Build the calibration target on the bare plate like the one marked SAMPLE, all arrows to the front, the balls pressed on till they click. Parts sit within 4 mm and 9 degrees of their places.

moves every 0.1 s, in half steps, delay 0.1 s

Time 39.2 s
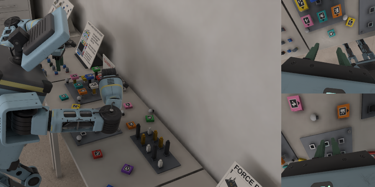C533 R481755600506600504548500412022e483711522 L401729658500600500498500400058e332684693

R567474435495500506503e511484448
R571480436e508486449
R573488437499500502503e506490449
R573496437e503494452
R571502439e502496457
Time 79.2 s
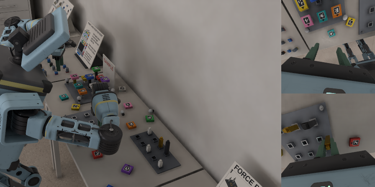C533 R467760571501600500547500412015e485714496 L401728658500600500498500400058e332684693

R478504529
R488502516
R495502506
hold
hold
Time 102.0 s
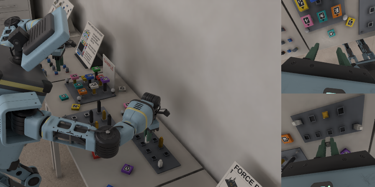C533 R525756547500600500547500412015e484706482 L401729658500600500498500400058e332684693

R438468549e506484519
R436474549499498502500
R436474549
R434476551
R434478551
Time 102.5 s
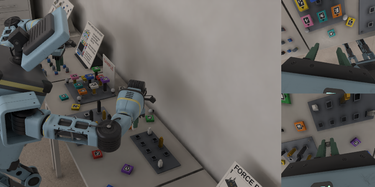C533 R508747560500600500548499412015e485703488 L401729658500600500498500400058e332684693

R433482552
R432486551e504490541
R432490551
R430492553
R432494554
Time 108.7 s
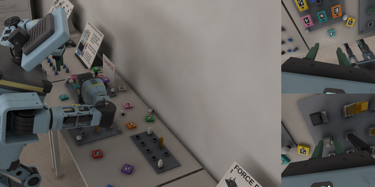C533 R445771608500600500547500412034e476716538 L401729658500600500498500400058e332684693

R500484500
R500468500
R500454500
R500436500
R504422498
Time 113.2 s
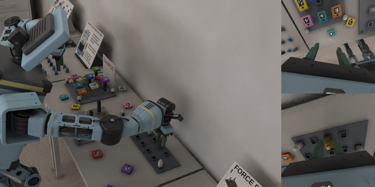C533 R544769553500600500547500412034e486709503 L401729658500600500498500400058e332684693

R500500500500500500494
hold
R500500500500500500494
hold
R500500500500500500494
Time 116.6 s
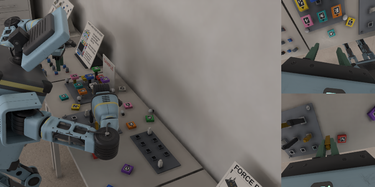C533 R469752556500600500547500412016e484707480 L401729658500600500498500400058e332684693

R422500537
R428502549
R435502559e507500590
R444502568e501498596
R451502571e493500595
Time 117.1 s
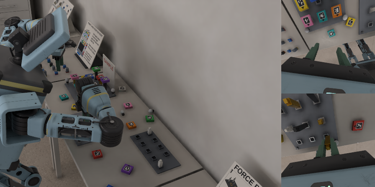C533 R449753569500600500547500412016e486708499 L401729658500600500498500400058e332685693

R455504574
R456506575
R455506576
R456508572
R458510569
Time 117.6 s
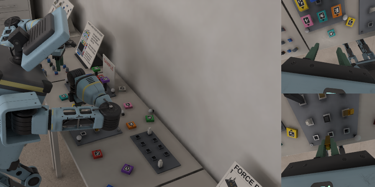C533 R436754589500600500547500412016e482709525 L401729658500600500498500400058e332684693

R467520553
R476528535
R484524518
R492516507
R498508503
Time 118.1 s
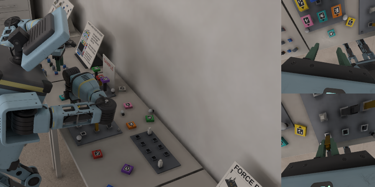C533 R429760600500600500548500412016e476712539 L401729658500600500498500400058e332684693

hold
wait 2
R501502498
R501506498
R501510498
R500512497498500499500
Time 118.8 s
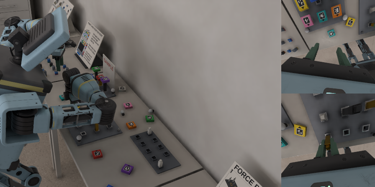C533 R429761600500600500548500412016e476713539 L401729658500600500498500400058e332684693

R500512497
R498512499
R500510500
R500508500
R500506500
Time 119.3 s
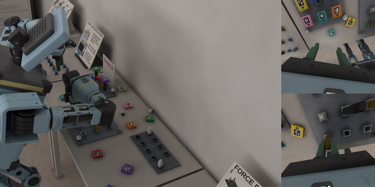C533 R429764600500600500548500412016e475715539 L401729658500600500498500400058e332684693

R500508500
R500508500e501498498
R500508500e501496498
R502508501
R502508501
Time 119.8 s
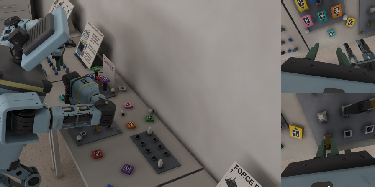C533 R429766600500600500548500412016e475715539 L401729658500600500498500400058e332684693

R500506500
R500506500
hold
R500502500
R500504500
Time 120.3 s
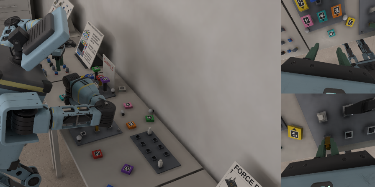C533 R429768600500600500548500412016e475716539 L401729658500600500498500400058e332684693

hold
R500506500
hold
R500500500
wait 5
R500500500500500500519
hold
hold
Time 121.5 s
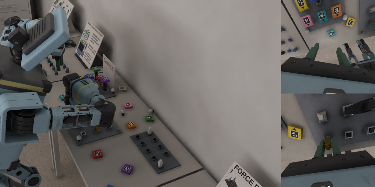C533 R429768600500600500548500412030e475716539 L401729658500600500498500400058e332684693

hold
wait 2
R501494498
R501484498
R500468500
R499452502
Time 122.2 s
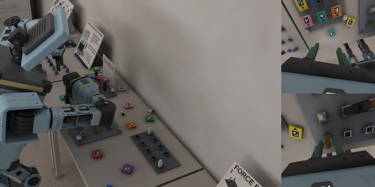C533 R429766599500600500547500412035e476715538 L401729658500600500498500400058e332684693

R500434500
R507424498
R536436492
R568454486
R586476482
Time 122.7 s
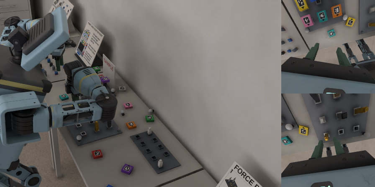C533 R437748598500600500548500412035e479705535 L401729658500600500498500400058e332684693

R594494481
R596502479e522494441
R596502479e517492445
R596500479e513494450
R596500479
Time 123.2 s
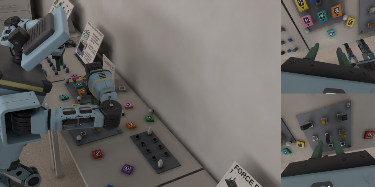C533 R460747593500600500548500412035e483704522 L401728658500600500498500400058e332684693

R596502479
R596498479
R596500479
R596500479
R596500479
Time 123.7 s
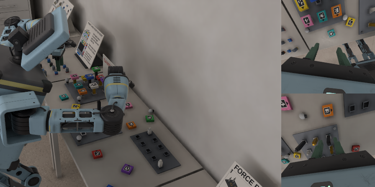C533 R487747587500600500548500412035e485704512 L401729658500600500498500400058e332684693

R596498479
R596498479
R598498479e500486503
R597498481e499484512
R594502481e497490520
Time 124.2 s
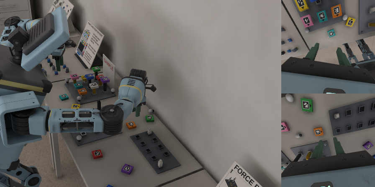C533 R514746581500600500548500412035e486702510 L401729658500600500498500400058e332684693

R579518485e496500525
R562536487
R535550494
R514558498501500498500
R502558501
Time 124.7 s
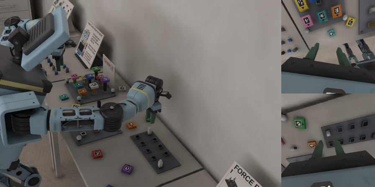C533 R530755578500600500548500412035e485703516 L401729658500600500498500400058e332684693

R499552502
R500536503
R500522500
R500510500
hold
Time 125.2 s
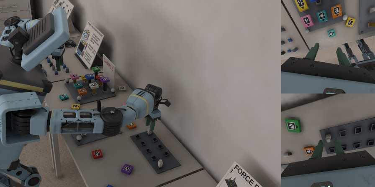C533 R530765578500600500548500412035e484709516 L401729658500600500498500400058e332684693

hold
R500504500
R500510500
R503520500
R503524500
R500520500
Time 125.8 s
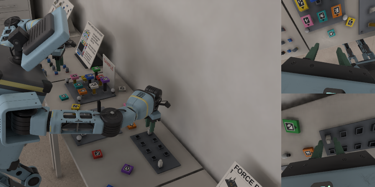C533 R531768578500600500548500412035e484710517 L401729658500600500498500400058e332684693

R500512500
R500508500
hold
hold
R500498500499500502494
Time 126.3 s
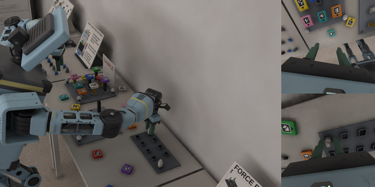C533 R531771578500600500548500412035e484712517 L401729658500600500498500400058e332684693

hold
R500500500500500500494
hold
R500500500500500500494
R500500500
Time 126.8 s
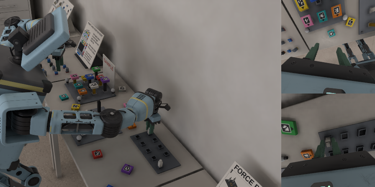C533 R531771578500600500548500412023e484712517 L401729658500600500498500400058e332684693

R500500500500500500494
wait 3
R500500500500500500495
R500500500500500500504
hold
hold
R500492500
R500482500
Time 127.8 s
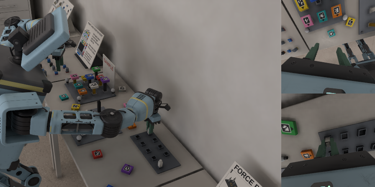C533 R531771578500600500548500412015e484712517 L401729658500600500498500400058e332684693

R498468499e504478491
R492456497
R471454488
R448462483500500500500
R431476475
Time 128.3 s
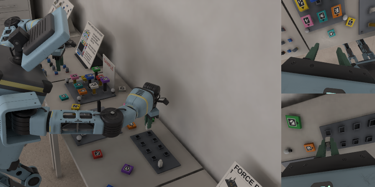C533 R526761576500600500548500412015e485707513 L401729658500600500498500400058e332684693

R422488474
R416496472
R415496473e498500446
R415496473e496496452
R415496473
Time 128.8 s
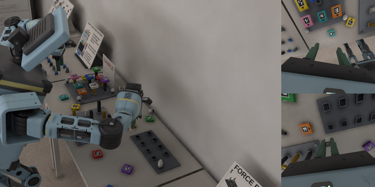C533 R505758569501600500547500412015e486708496 L401729658500600500498500400058e332684693

R415496473
R414496475
R415494476
R415494476
R414496475e498498483
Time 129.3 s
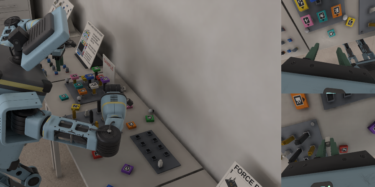C533 R479756561501600500547500412015e484709485 L401729658500600500498500400058e332684693

R414498478e500496490
R413498489
R413498502
R419500524
R428504543
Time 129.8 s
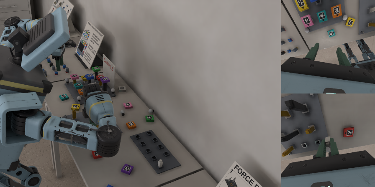C533 R458756559500600500547500412015e485709486 L401728658500600500498500400058e332684693

R438508559
R447510570500500500500
R455510574
R458512569
R466522552e487508560
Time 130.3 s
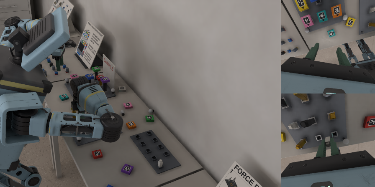C533 R442758577500600499547499412015e485712511 L401729658500600500498500400058e332684693

R476528535
R486524519
R493518510
R498508503
hold
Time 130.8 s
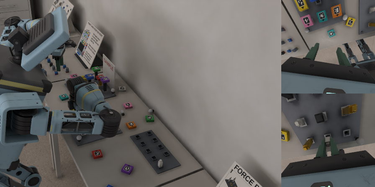C533 R437764584500600500547500412015e482715522 L401729658500600500498500400058e332684693

hold
R500502500
R500506500
R500510500
R502512501
R502512501
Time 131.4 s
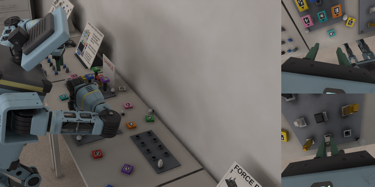C533 R437765584500600500547500412015e482716522 L401729658500600500498500400058e332684693

R501508498
R501506498
R500508500
R499508502
R500508500
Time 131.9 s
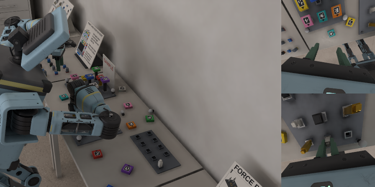C533 R438768584500600500547500412015e482718521 L401729658500600500498500400058e332684693

R500508500
R500508500
R500508500
R500506500
R500504500
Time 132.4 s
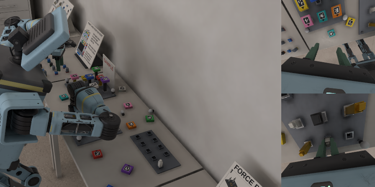C533 R437770584500600500547500412015e481719521 L401729658500600500498500400058e332684693

R500504500
R500504500
R500504500
hold
R500504500
hold
hold
R500500500
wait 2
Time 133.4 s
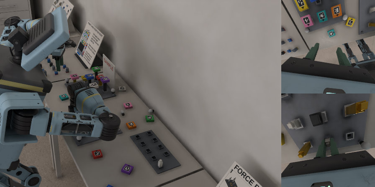C533 R437771584500600500547500412015e481719521 L401729658500600500498500400058e332684693

hold
R500500500500500500519
hold
hold
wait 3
R500496500
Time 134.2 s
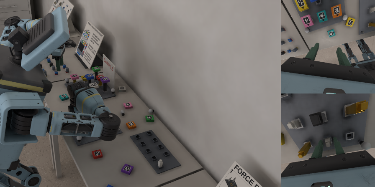C533 R437771584500600500547500412034e481719521 L401729658500600500498500400058e332684693

R500488500
R500472500
R500456500
R500438500
R505426496
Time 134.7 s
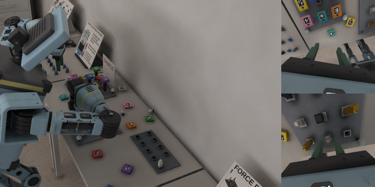C533 R437763584500600500547500412034e482716521 L401729658500600500498500400058e332684693

R524428485
R545440474e518444453
R564466461e519446429
R578490453e513472412
R581502449e507496410
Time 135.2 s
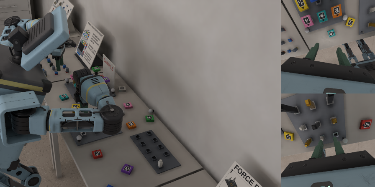C533 R449748577500600500547500412034e485704513 L401729658500600500498500400058e332684693

R583500450e504498415
R582500451500500500500
R582498451
R583500450
R583502450
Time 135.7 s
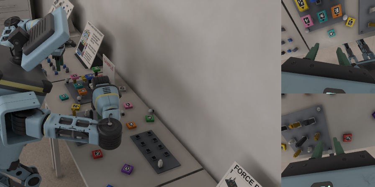C533 R472748563500600500548500412034e486703490 L401728658500600500498500400058e332684693

R583502450
R583502450
R583502450e487492458
R583500450
R583498450
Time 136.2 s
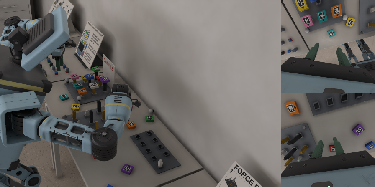C533 R497748548500600500548500412034e481702473 L401728658500600500498500400058e332684693

R583500450
R583500450
R581502449
R581500449
R583500450e502492501
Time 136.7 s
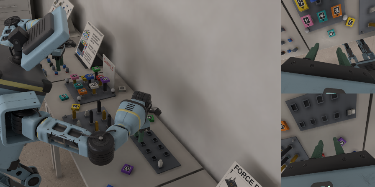C533 R517749535500600500548501412034e480702469 L401729658500600500498500400058e332684693

R583500450e504490508
R580502450e506494512
R574516455
R559532465
R537544480
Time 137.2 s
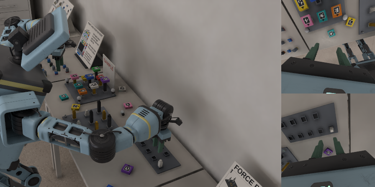C533 R539751522499600500547501412034e481702471 L401729658500600500498500400058e332684693

R515558494
R503556500
R500550500
R500536500500500500500
R499522502
